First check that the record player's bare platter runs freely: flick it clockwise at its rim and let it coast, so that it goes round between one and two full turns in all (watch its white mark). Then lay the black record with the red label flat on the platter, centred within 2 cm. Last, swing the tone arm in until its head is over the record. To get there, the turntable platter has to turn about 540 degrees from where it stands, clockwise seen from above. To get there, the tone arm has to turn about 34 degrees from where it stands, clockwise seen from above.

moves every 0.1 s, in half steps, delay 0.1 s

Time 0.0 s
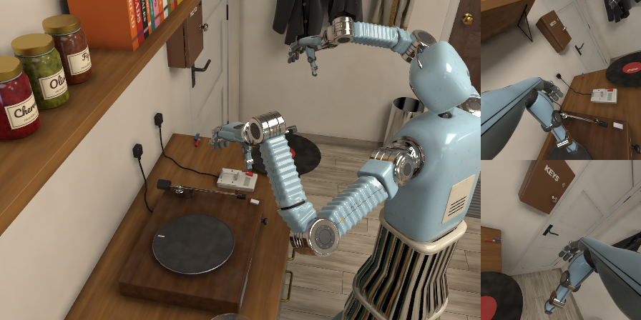C536 R556684653500600501444500583108t516523626i525655627m507655627r489656622l472656603e651657635 L498694526500600499556499417108t516477626i525345627m506345627r489344622l472344603e546703455

hold
L504504493499498501500
L509510480497494500500
L516518462496488501500
R503498500 L522528448491484503500
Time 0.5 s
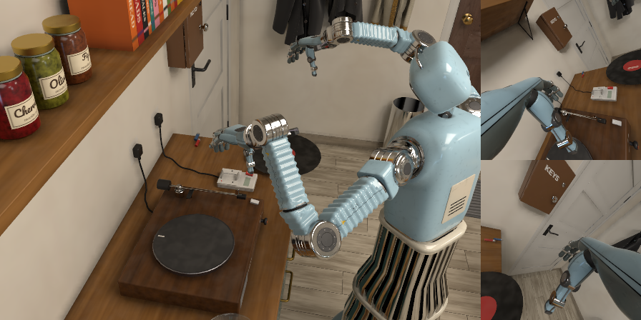C536 R556684653500600500444500583108t516523626i525655627m507655627r489656622l472656603e651657635 L499696521499600497560498420108t516477626i525345627m506345627r489344622l472344603e549706453

L526538441490480501500
L526546438489476503500
L523556438486474503500e558534468
R501500499 L523562441486472503500e573520457
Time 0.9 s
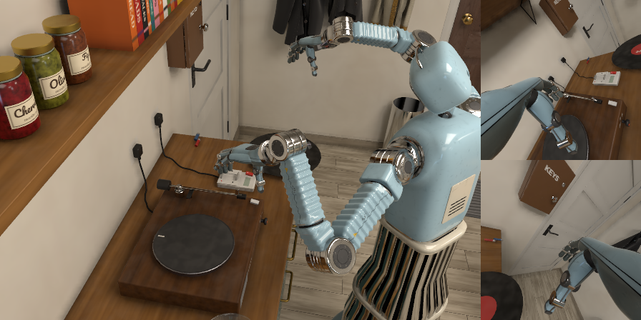C536 R556684653500600500444500583108t516523626i525655627m507655627r489656622l472656603e651657635 L505706508498599488573494432108t516477626i525345627m506345627r489344622l472344603e560714447

L522566448486472503500
L519570454486472503500
L513574462489476503500
L507576470490480501500
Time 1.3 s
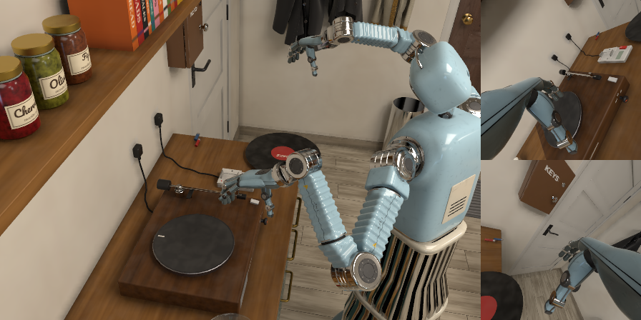C536 R556684653500600500444500583108t516523626i525655627m507655627r489656622l472656603e651657635 L509722497499598479586490450108t516477626i525345627m506345627r489344622l472344603e575721442

L503576477493486501500
L503574483
L503562489
L503548494
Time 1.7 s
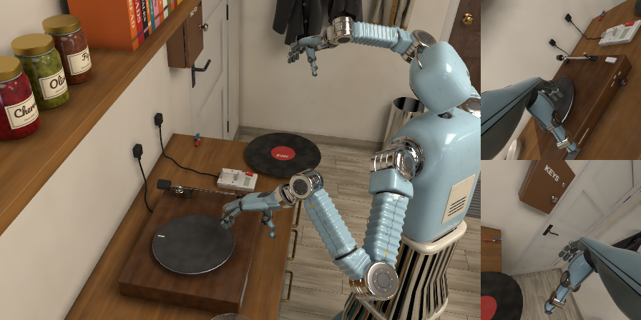C536 R556684653500600500444500583108t516523626i525655627m507655627r489656622l472656603e651657635 L509737493500597476589489456108t516477626i525345627m506345627r489344622l472344603e586730442

L501530499
hold
hold
hold
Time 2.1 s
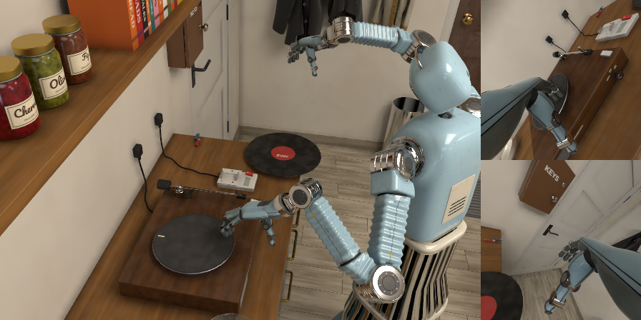C536 R556684653500600500444500583108t516523626i525655627m507655627r489656622l472656603e651657635 L509741493500597476589489456108t516477626i525345627m506345627r489344622l472344603e589732443

hold
L500500500
L500504500
L501506499
L501506499
L500506500
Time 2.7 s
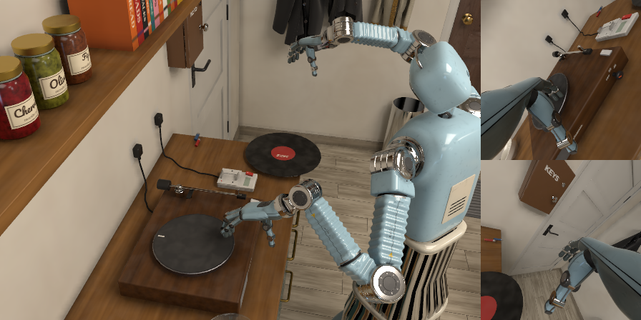C536 R556684653500600500444500583108t516523626i525655627m507655627r489656622l472656603e651657635 L509742492500597476589489456108t516477626i525345627m506345627r489344622l472344603e590732443

L500506500
hold
L501502499
L501504499
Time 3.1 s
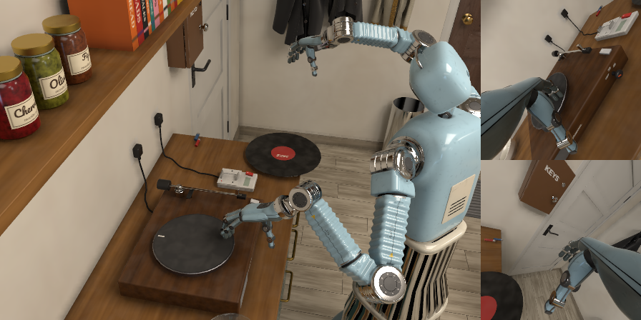C536 R556684653500600500444500583108t516523626i525655627m507655627r489656622l472656603e651657635 L509743492500597476589489456108t516477626i525345627m506345627r489344622l472344603e590733444

hold
L501504501
hold
L500500500
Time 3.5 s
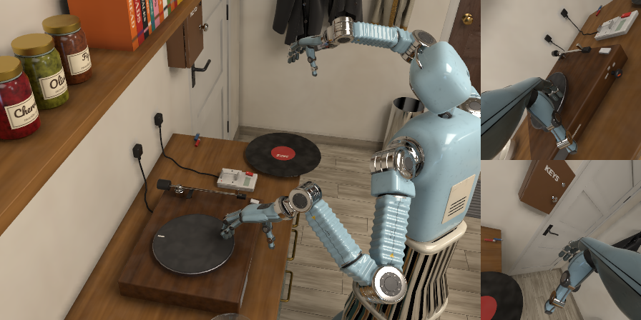C536 R556684653500600500444500583108t516523626i525655627m507655627r489656622l472656603e651657635 L509744492500597476589489456108t516477626i525344627m506345627r489344622l472344603e591733444

hold
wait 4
L506502477
L508504451i500501501
L501504424
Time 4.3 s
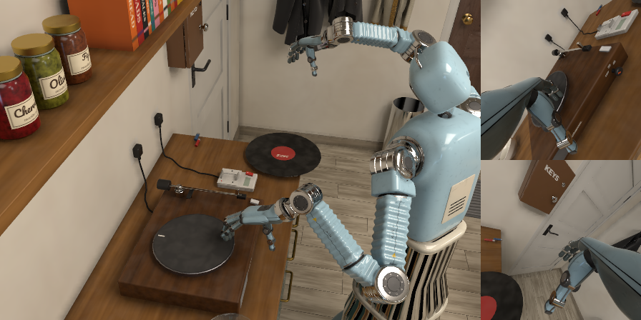C536 R557684653500600500444500583108t516523626i525655627m507655627r489656622l472656603e651657635 L510744488499597476589490455108t516477626i525344627m506345627r489344622l472344603e595733443

L489504405
L469504402
L450500409i500501500
L433484420
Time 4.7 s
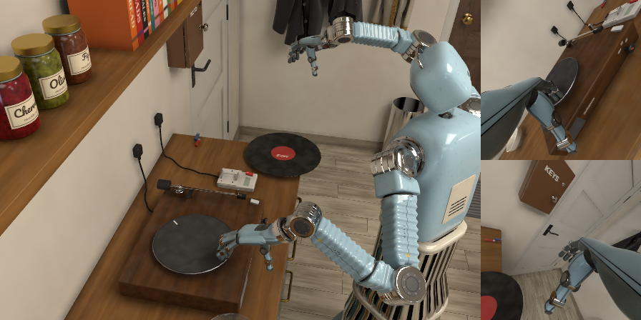C536 R557684653500600500444500583108t516523626i525655627m507655627r489656622l472656603e651657635 L504744468499597477589490455108t516477626i525345628m506345627r489344622l472344603e599728439

L425464431
L434450447
L450448460i500499500
L468456473
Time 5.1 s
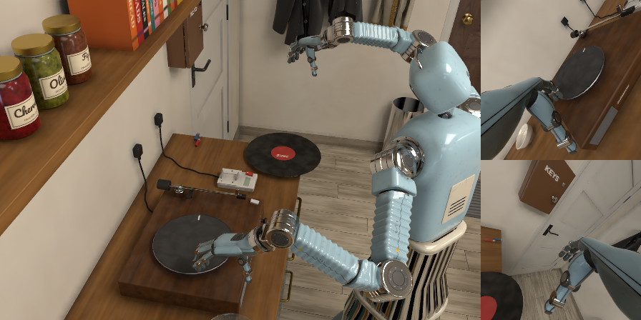C536 R556684653500600501444500583108t516523626i525655627m507655627r489656622l472656603e651657635 L490735455500597476589489455108t516477626i525346628m506345627r489344622l472344603e587719437

L482466484
L492482491
hold
hold
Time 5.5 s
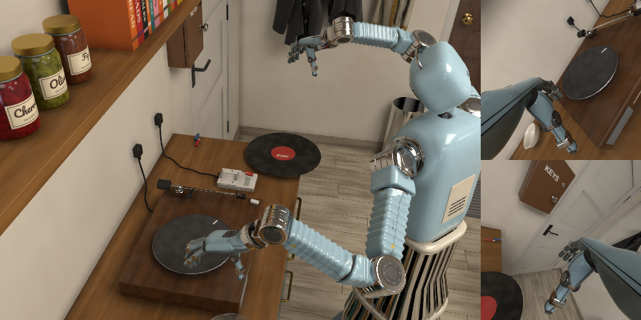C536 R556684653500600500444500583108t516523626i525655627m507655627r489656622l472656603e651657635 L487731453500597476589489456108t516477626i525345628m506345627r489344622l472344603e584716436

hold
hold
hold
hold
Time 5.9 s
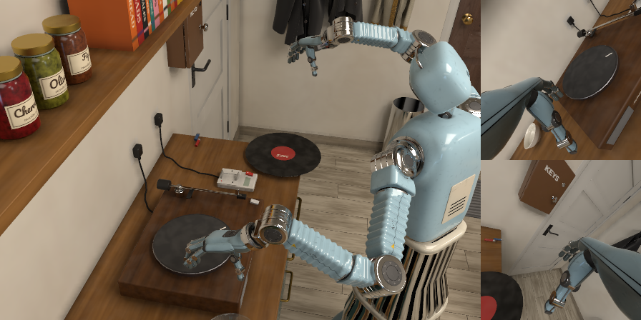C536 R556684653500600500444500583108t516523626i525655627m507655627r489656622l472656603e651657635 L487731453500597476589489456108t516477626i525345628m506345627r489344622l472344603e584716436

hold
hold
hold
hold
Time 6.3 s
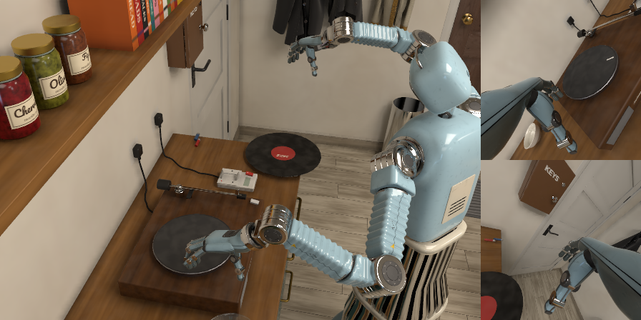C536 R556684653500600500444500583108t516523626i525655627m507655627r489656622l472656603e651657635 L487731453500597476589489456108t516477626i525345628m506345627r489344622l472344603e584716436

hold
hold
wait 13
L514498509e506510503
L528500520
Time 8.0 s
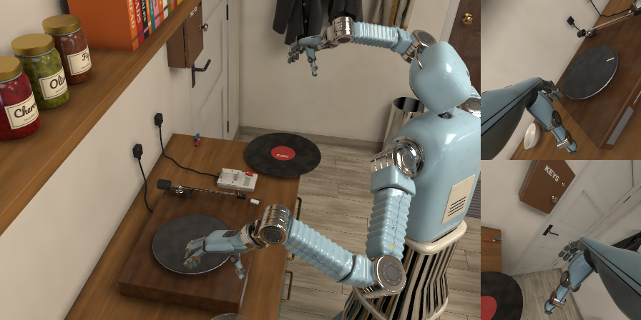C536 R556684653500600500444500583108t516523626i525655627m507655627r489656622l472656603e651657635 L488731453500597476589489456108t516477626i525345628m506345627r489344622l472344603e584717436

L542502535
L552502545
L557506556
L559510566
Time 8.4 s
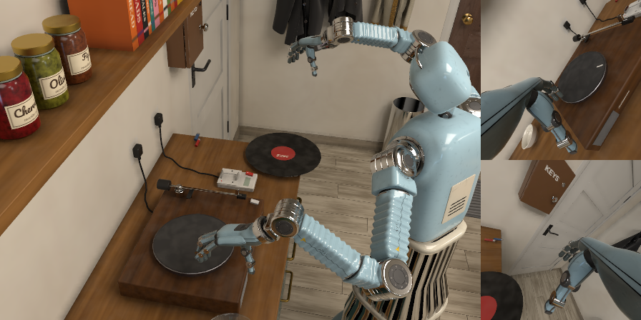C536 R556684653500600500444500583108t516523626i525655627m507655627r489656622l472656603e651657635 L497731462499597475589490456108t516477626i525345628m506345627r489344622l472344603e591721436

L553512574
L544514580
L533520585
L522524585
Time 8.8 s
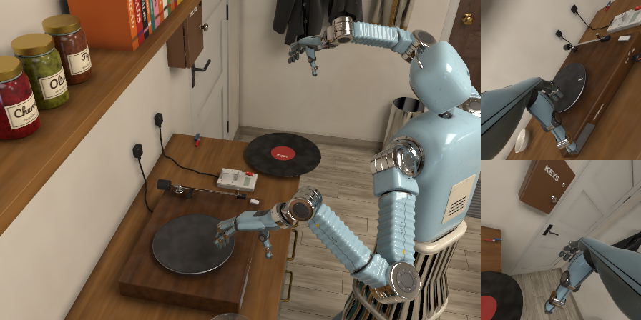C536 R557684653500600500444500583108t516523626i525655627m507655627r489656622l472656603e651657635 L508734478499597475589489456108t516477626i525345628m506345627r489344622l472344603e594725438

L507528576
L496532562
L494536540
L497532520
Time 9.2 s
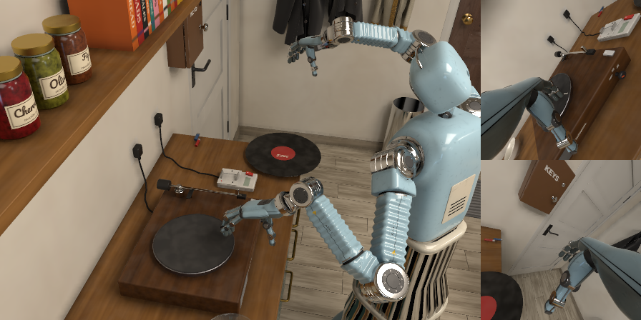C536 R556684653500600501444500583108t516523626i525655627m507655627r489656622l472656603e651657635 L509741493500597475589489456108t516477626i525345628m506345627r489344622l472344603e588729441

L501520507
hold
hold
hold
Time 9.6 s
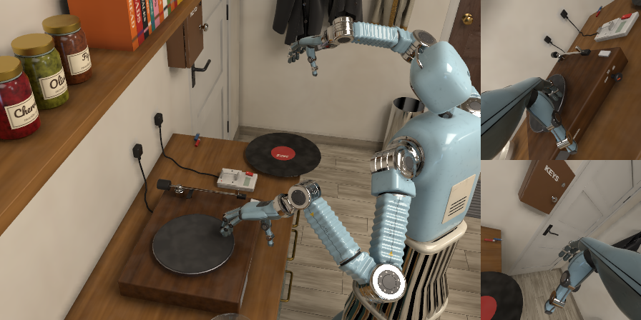C536 R557684653500600500444500583108t516523626i525655627m507655627r489656622l472656603e651657635 L509744495499597476589490456108t516477626i524343627m506345627r489344622l472344603e589730442

L506504449i501502501
L506504397e571488481
L469504351i500503501
L417500332
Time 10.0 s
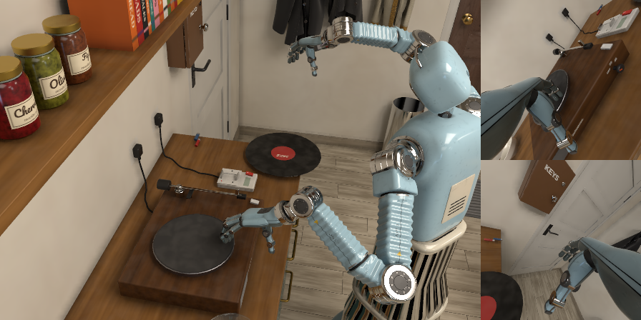C536 R557684653500600500444500583108t516523626i525655627m507655627r489656622l472656603e651657635 L509744481499597477589490455108t516477626i525344627m506345627r489344622l472344603e599728439

L370476353e420448483
L347450386
L372434426
L417434455i500499500
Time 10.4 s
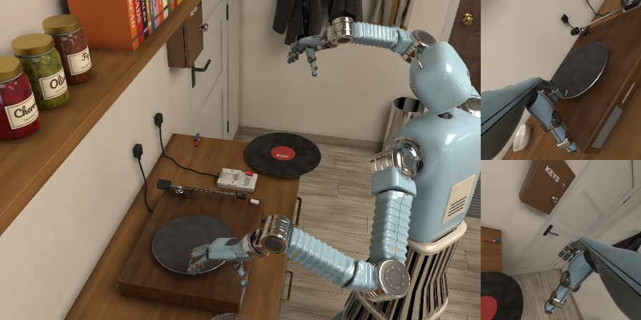C536 R556684653500600501444500583108t516523626i525655627m507655627r489656622l472656603e651657635 L481738452501597477588489455108t516477626i525346628m506345627r489344622l472344603e578715437

L455450474
L478468486
L489484494
L497492497
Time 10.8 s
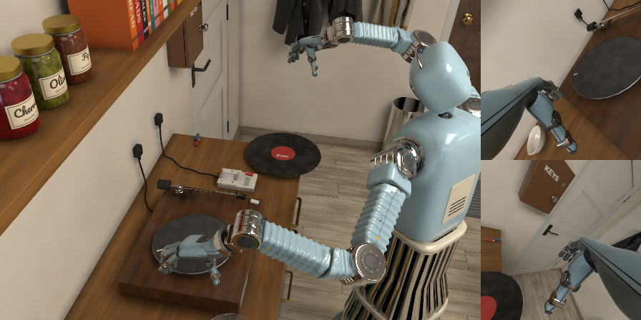C536 R557684653500600501444500583108t516523626i525655627m507655627r489656622l472656603e651657635 L472729448500597476589489455108t516477626i525345628m506345627r489344622l472344603e571709438

hold
hold
hold
hold
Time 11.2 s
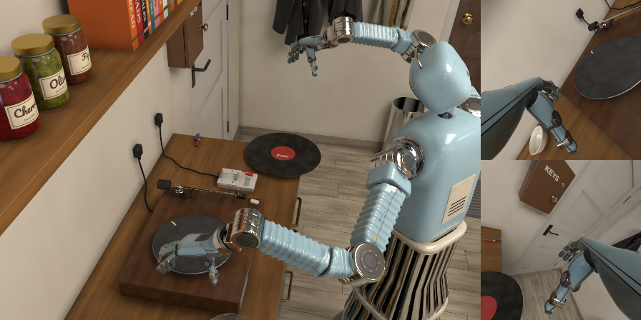C536 R556684653500600500444500583108t516523626i525655627m507655627r489656622l472656603e651657635 L472728447500597476589489456108t516477626i525345628m506345627r489344622l472344603e571709438

hold
hold
hold
hold
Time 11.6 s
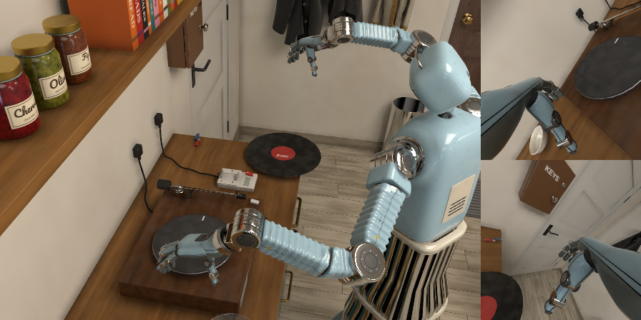C536 R556684653500600500444500583108t516523626i525655627m507655627r489656622l472656603e651657635 L472728447500597476589489456108t516477626i525345628m506345627r489344622l472344603e571709438

hold
hold
hold
hold
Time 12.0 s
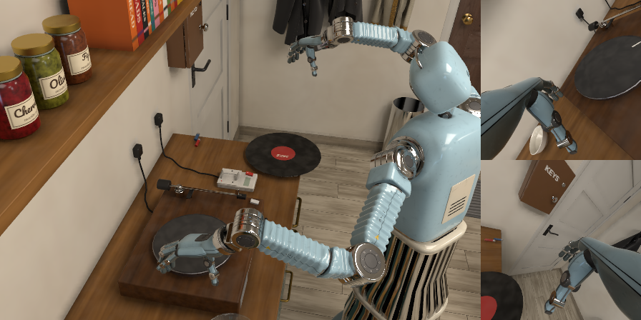C536 R556684653500600500444500583108t516523626i525655627m507655627r489656622l472656603e651657635 L472728447500597476589489456108t516477626i525345628m506345627r489344622l472344603e571709438

hold
hold
hold
hold
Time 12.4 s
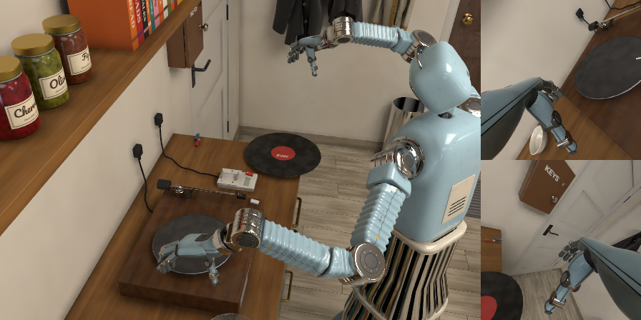C536 R556684653500600500444500583108t516523626i525655627m507655627r489656622l472656603e651657635 L472728447500597476589489456108t516477626i525345628m506345627r489344622l472344603e571709438

hold
hold
hold
hold
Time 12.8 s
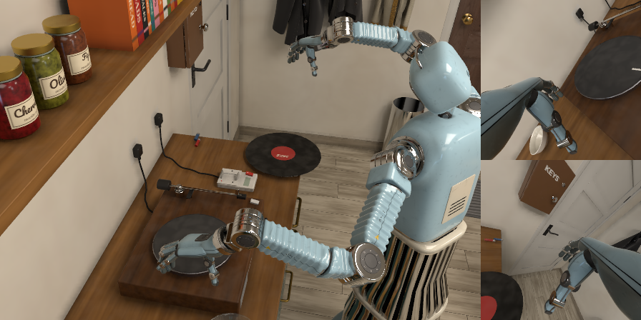C536 R556684653500600500444500583108t516523626i525655627m507655627r489656622l472656603e651657635 L472728447500597476589489456108t516477626i525345628m506345627r489344622l472344603e571709438

hold
hold
hold
hold
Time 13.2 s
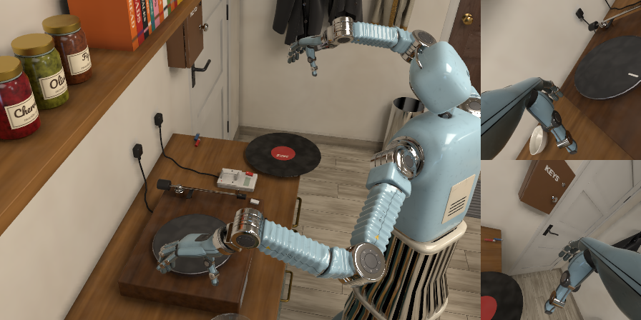C536 R556684653500600500444500583108t516523626i525655627m507655627r489656622l472656603e651657635 L472728447500597476589489456108t516477626i525345628m506345627r489344622l472344603e571709438

hold
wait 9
L500498517t500493501i500508500m500508500r500508500l500504503
L500494537503500500500t500491502i500512500m500512500r500512500l500509503
L498490558506502503500t500489500i500511500m500512500r500512500l500510502
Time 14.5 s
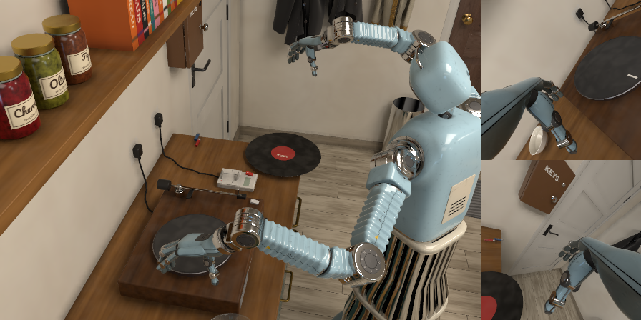C536 R556684653500600501444500583108t516523626i525655627m507655627r489656622l472656603e651657635 L472728450500597476589489456108t516474627i525350628m506350627r489349622l472347605e571709439

L499490574507502504500t500489500i500511500m500512500r500512500l500512500
L500488586507500504500t500489500i500510500m500505500r500505500l500504499
L503486595508502503500i500504500m500505500r500505500l500504499
L503484600510502504500i500503500m500504500r500503500l500502500
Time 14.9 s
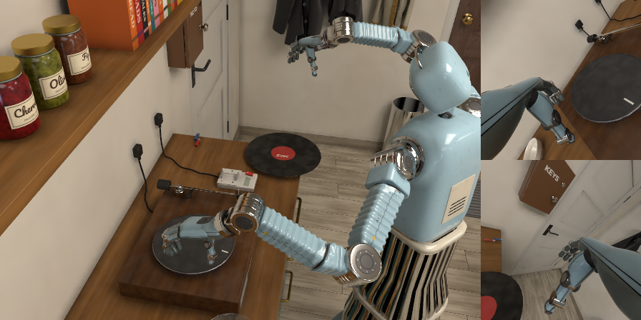C536 R556684653500600501444500583108t516523626i525655627m507655627r489656622l472656603e651657635 L471726467497598481589494455082t516462630i525364628m506362627r489361622l472359606e568711441

L506488600510502504500t500505500i500501500m500501500l500503500
L509492601510502504500t500497500i500508500m500505500
L510494599510502504500t500499499i500501500m500501500
L511496601510502504500t500489499i500505500m500504500
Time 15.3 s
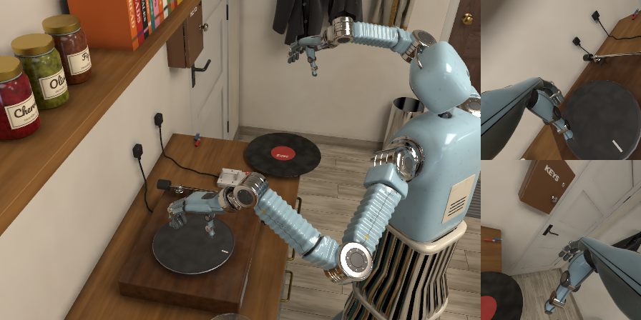C536 R556684653500600501444500583108t516523626i525655627m507655627r489656622l472656603e651657635 L472724489494599487589500454076t516460629i525369628m506366627r489364622l472362606e564713444

L513498599511502506500t500483501i499508501m500505500
L513498599511502506500t500499500i500497500m500499500
L513498599510502507500t500506499
L513500599510502510500m500496500
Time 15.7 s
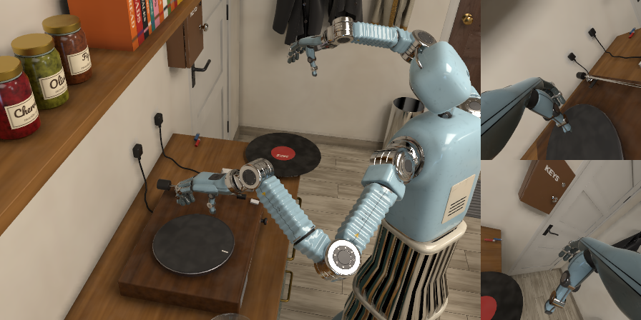C536 R556684653500600501444500583108t516523626i525655627m507655627r489656622l472656603e651657635 L474723512490599495588507453065t516450629i524370628m506368627r489364622l472362606e558716449

L514500601511502509500
L518500599511502509500t500501500
L521500596511502509500
L524500596511502509500
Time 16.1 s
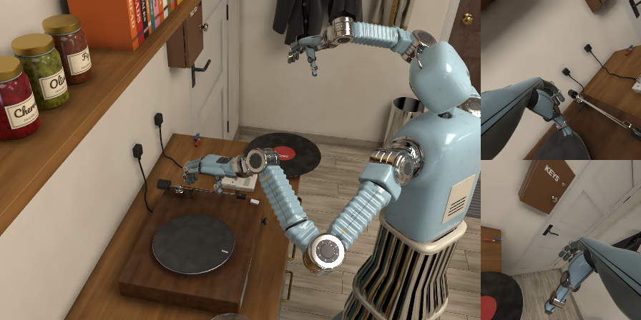C536 R556684653500600501444500583108t516523626i525655627m507655627r489656622l472656603e651657635 L477724534483598502587516454074t516456628i525366628m506366627r489364622l472362606e551719457

L528500595511502509500
L540500592511502509500
L550500588510502510500e475518544
L563502579511500511500
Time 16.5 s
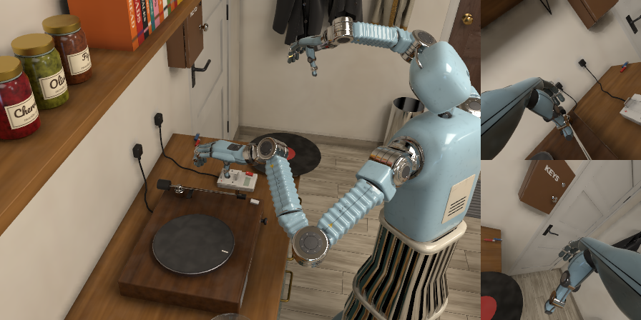C536 R556684653500600501444500583108t516523626i525655627m507655627r489656622l472656603e651657635 L484724555476597510585526455074t516457628i525366628m506366627r489364622l472362606e544722467

L573506572511500514500
L577512567511502517500
L577516565510502516500
L578520563510502516500e506548558
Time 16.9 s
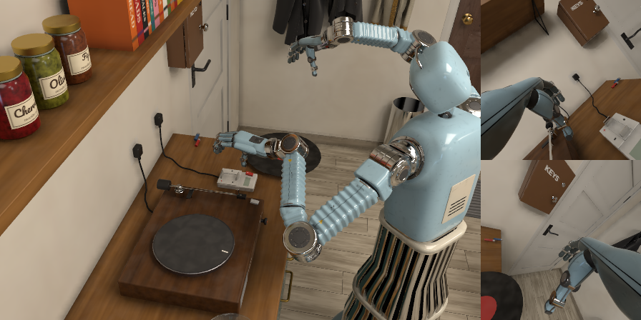C536 R556684653500600501444500583108t516523626i525655627m507655627r489656622l472656603e651657635 L499725571465592517581539458074t516457628i525366628m506366627r489364622l472362606e544732479

L578524563510502516500
L580528559508502514500
L581528558507502516500e530556565
L581528558507500516500
